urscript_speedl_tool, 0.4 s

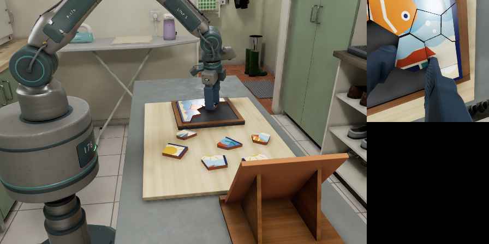R 112 449 1106, 9 98 18, 41 -20 89, 47. Base. Camera 1355, -1 44 90, 100 2 0

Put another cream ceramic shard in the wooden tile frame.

speedl(in_tool([0.001, -0.001, 0.002, 0.00, 0.00, 0.00]), a=5)
rq_move(80)
set_base([0.000, 0.000, 0.000])
